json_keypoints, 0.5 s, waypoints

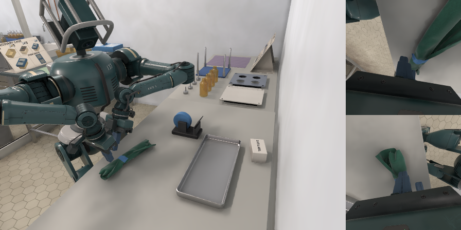R 331 -151 927, -4 24 -97, -99 -10 2, 0. L 288 -98 923, 3 -44 -90, 100 6 0, 0. Base. Camera 933 -485 1440, -57 67 -48, 77 63 -5
{"right": {"points": [336.0, -180.4, 1042.9, 340.6, -150.5, 926.4, 320.7, -152.5, 926.8]}, "left": {"points": [284.6, -44.7, 1030.9, 298.0, -97.0, 923.2, 278.1, -98.2, 923.2]}, "base": [0.0, 0.0, 0.000]}

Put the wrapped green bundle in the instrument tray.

{"right": {"points": [344.0, -200.2, 1056.7, 361.6, -169.0, 939.9, 315.7, -173.6, 940.9]}, "left": {"points": [298.6, -9.4, 1052.6, 326.6, -48.9, 939.8, 274.9, -51.5, 939.8]}}
